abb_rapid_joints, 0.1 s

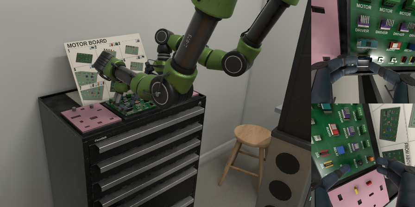R joints -9 17 86 20 -113 25, 605 -100 78, 44 12 -89, 87 -29 40, 60, tips 0 -39 138, 12 38 138, -12 37 138. L joints -4 16 79 48 -96 91, 555 87 41, -2 -14 -99, -13 -98 14, 21, tips 0 20 129, 12 -19 131, -12 -19 131. Torso joints 827. Base. Camera -286 844 593, 61 -67 -43, -73 -68 3
T_ROB_R: MoveAbsJ [-8.6,17.3,86.0,19.6,-112.7,25.0], vmax, fine, tool0;
T_ROB_R: g_MoveTo 59.6;
T_ROB_R: Set_thumb [0.0,-39.2,137.6];
T_ROB_R: Set_index [11.5,37.6,138.3];
T_ROB_R: Set_middle [-11.5,37.5,138.4];
T_ROB_L: MoveAbsJ [-4.0,16.4,78.9,48.1,-96.2,91.3], vmax, fine, tool0;
T_ROB_L: g_MoveTo 21.5;
T_ROB_L: Set_thumb [0.0,19.7,129.1];
T_ROB_L: Set_index [11.5,-18.9,130.5];
T_ROB_L: Set_middle [-11.5,-18.9,130.7];
Set_torso [827.3];
Set_base [0.0,0.0,0.0];

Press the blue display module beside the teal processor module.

T_ROB_R: MoveAbsJ [-2.7,19.8,82.9,34.1,-110.7,53.6], vmax, fine, tool0;
T_ROB_R: g_MoveTo 59.9;
T_ROB_R: Set_thumb [0.0,-39.5,137.4];
T_ROB_R: Set_index [11.5,37.9,138.1];
T_ROB_R: Set_middle [-11.5,37.8,138.4];
T_ROB_L: g_MoveTo 6.4;
T_ROB_L: Set_thumb [0.0,12.8,125.8];
T_ROB_L: Set_index [11.5,-13.7,128.1];
T_ROB_L: Set_middle [-11.5,-13.7,128.3];
Set_base [0.2,-0.1,0.0];
